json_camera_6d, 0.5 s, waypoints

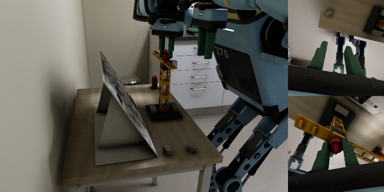R 86 -161 863, -1 92 39, -81 -24 53, 26. L 177 -125 646, 0 92 39, -21 -38 90, 35. Base. Camera 456, 1 -92 -40
{"right": {"position": [0.086, -0.161, 0.863], "rotation": [-0.579, 0.315, -0.752, -0.815, -0.238, 0.528], "gripper": 0.026}, "left": {"position": [0.177, -0.125, 0.646], "rotation": [-0.977, 0.082, -0.196, -0.212, -0.384, 0.899], "gripper": 0.035}, "base": [0.000, 0.000, 0.000]}

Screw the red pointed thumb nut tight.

{"right": {"position": [0.086, -0.161, 0.863], "rotation": [-0.997, -0.040, 0.059, 0.070, -0.395, 0.916], "gripper": 0.021}, "left": {"position": [0.177, -0.125, 0.646], "rotation": [-0.977, 0.082, -0.196, -0.212, -0.384, 0.899], "gripper": 0.035}, "base": [0.000, 0.000, 0.000]}
